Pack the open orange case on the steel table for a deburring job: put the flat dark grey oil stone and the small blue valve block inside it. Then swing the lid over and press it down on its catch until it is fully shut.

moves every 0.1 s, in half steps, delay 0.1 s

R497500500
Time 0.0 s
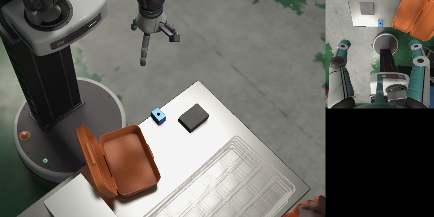C561 R506761439503600498403502477120t500431623i559534623m441534623e455690467

R508518497500496500500
R524546492500490500500t500501500i499500500m501500500
R542574490501484502500t500503501i496498502m504498502
R552590487501480502500t500513504i483490505m517490505
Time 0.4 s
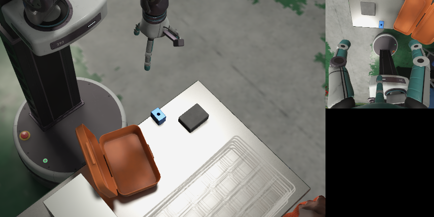C561 R509767439502600499404502472120t500432623i559534623m441534623e458691465

R556596485500478500500t500504500i497498500m503498500
R554598486500478500500
R555598487499478498500t500498498i504502497m496502497
R555600487499478498500t500501499i501500498m499500498
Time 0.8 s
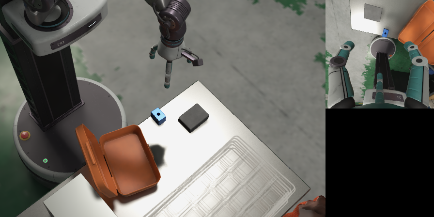C561 R521787436500600500409500458110t500438624i553531625m447531625e473702459

R555600487499478498500t500504499i498499499m502499499
R557598486500478500500t500505499i497498499m503498499
R555598487500478500500t500504500i497498500m503498500
R555598487499480498500t500503500i496498500m504498500
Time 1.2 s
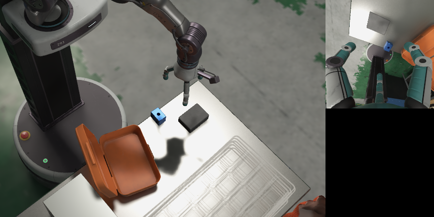C561 R533808433499600500417500444103t500442623i551529623m449529623e487719454

R548586488499482498500t500502500
R537570490499484498500t500505501i490494501m510494501
R524544495499490498500t500501500i499500500m501500500
R510518497t500507501i489494501m511494501
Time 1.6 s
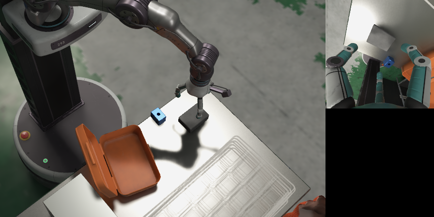C561 R542825431499600500425499434091t500446624i544526624m456526624e496740452

Rt500499499i504502499m496502499
R497498500
hold
Rt500498500
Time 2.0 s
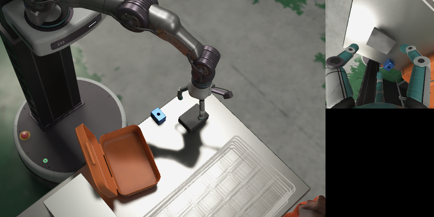C561 R543827431499600500425500434093t500446623i546526623m454526623e496743452

hold
R496496501
hold
hold
hold
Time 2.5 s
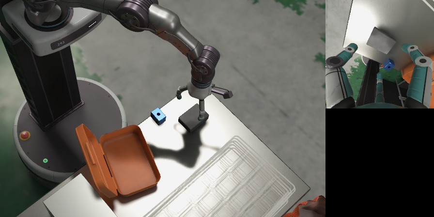C561 R543826431500600500425500434096t500445623i547527623m453527623e496743452

R500526497
R501556494500498500500
R501580494
R499586496
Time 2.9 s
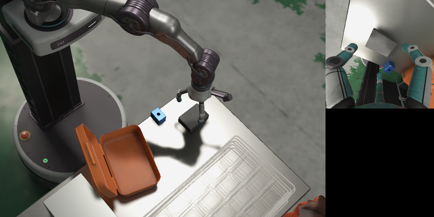C561 R543832430499600500425500433097t500445623i547527623m453527623e497748451

R499576498
R497556500
R497528500
R497508500
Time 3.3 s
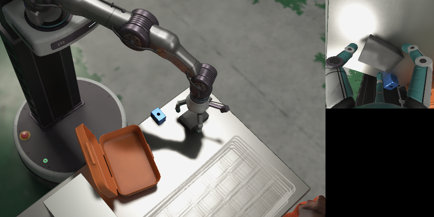C561 R544847430499600500426499433097t500445623i547527623m453527623e497764451

hold
Rt500508500i494497500m506497500
Rt500514500i489494500m511494500
Ri489494500m511494500
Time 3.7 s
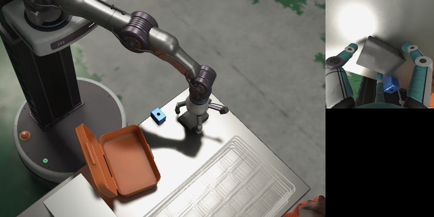C561 R544849430499600500426500433094t500447623i546527623m454527623e497765451

Ri489494500m511494500
Rt500491500i489494500m511494500
Ri490494500m510494500
Rt500497500i496498500m504498500
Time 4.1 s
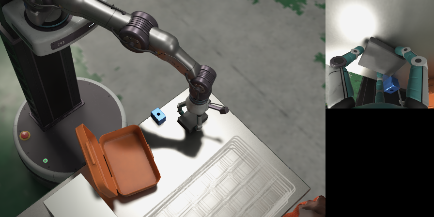C561 R544849430499600500426500433070t500456623i535520623m465520623e497765451

Rt500508499i491495498m510494498
Rt500514499i485491496m516491496
Ri484491496
hold
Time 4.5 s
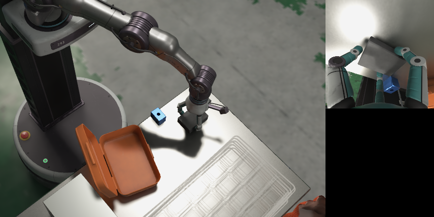C561 R544849430499600500426500433068t500457623i534520623m466520623e497765451

hold
Rt500505500
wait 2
R497478500
R497456500
R497440500
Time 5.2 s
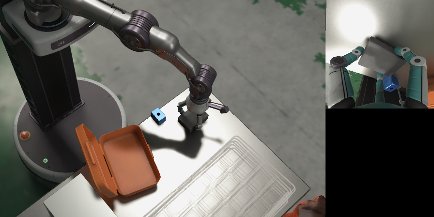C561 R544846430500600500426500433067t500458623i534520623m466520623e497764451

R497434502
R497440502m516492497
R496454501
R497474500i484492497
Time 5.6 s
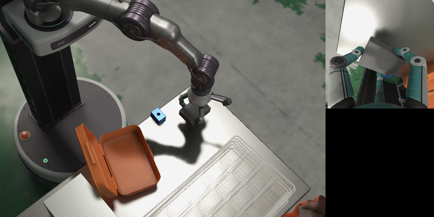C561 R544834430500600500426500433067t500458623i534520623m466520623e497751451

Ri484492497m516492497
Ri484492497m516492497
Ri484492497m516492497
Ri484492497m516492497
Ri484492497m516492497
R496498501i484492497m516492497
Ri484492497m516492497
Ri484492497m516492497
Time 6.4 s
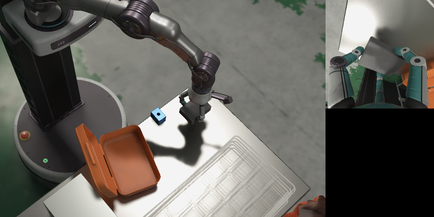C561 R544833430499600500426500433067t500458623i534520623m466520623e497749451

Ri484492497m516492497
Ri484492497m516492497
Ri484492497m516492497
R487498492499494498500i484493497m516493497
R471498477499484498500i484493497m516493497
R456498460500472500500i483493497m516493497
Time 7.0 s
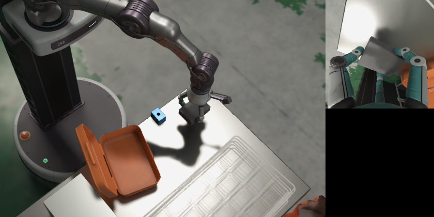C561 R542833429500600500428500431067t500458623i534520623m466520623e497748451

R447496450500466500500i483493497m517493497
R442498443500462500500i483493497m517493497
R439498443500462500500i483493497m517493497
R439498443501462502500i483493497m517493497
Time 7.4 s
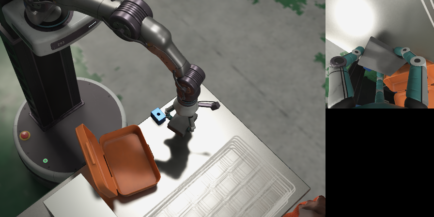C561 R532833418500600500447500415067t500458623i534520623m466520623e492743444

R439498443500462500500i483493497m517493497
R441498442500460500500i483493497m517493497
R439498443500460500500i483493497m517493497
R439498443500462500500i483493497m517493497
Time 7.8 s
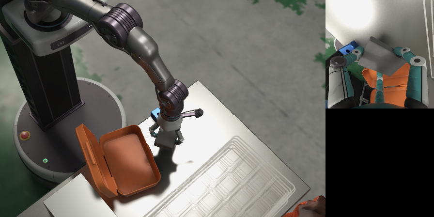C561 R520833406500600500473500404067t500458623i534520623m466520623e486740436

R438498441500462500500i483493497m517493497
R438498441500460500500i483493497m517493497
R438498441500460500500i483493496m517493496
R439500443500462500500i483494496m517493496
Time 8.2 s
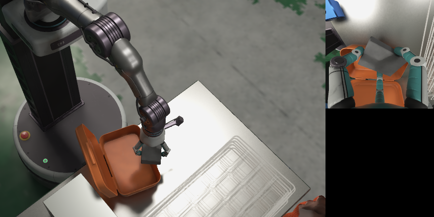C561 R507833394500600500501500400067t500458623i534520623m466520623e479739428

R439502443500462500500i483494496m517494496
R449524453500468500500i483494497m517494497
R468556469500480500500i483494497m517494497
R485570486500490500500i483494497m517494497
